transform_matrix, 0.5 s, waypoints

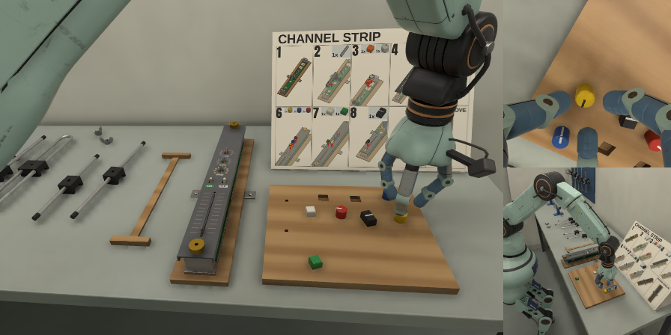R 468 -288 47, 0 0 -100, -34 94 0, 30, tips 0 -23 147, 20 12 146, -20 12 147. Base. Camera -7 -227 404, 76 34 -56, 38 -92 -5
matrix: -0.942 -0.336 -0.002 0.468 -0.336 0.942 0.000 -0.288 0.002 0.001 -1.000 0.047; gripper: 0.030; thumb: 0.000 -0.023 0.147; index: 0.020 0.012 0.146; middle: -0.020 0.012 0.147
base: 0.000 0.000 0.000

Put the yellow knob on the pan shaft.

matrix: -0.942 -0.336 0.001 0.469 -0.336 0.942 -0.002 -0.288 0.000 -0.002 -1.000 0.017; index: 0.021 0.012 0.147; middle: -0.019 0.012 0.147
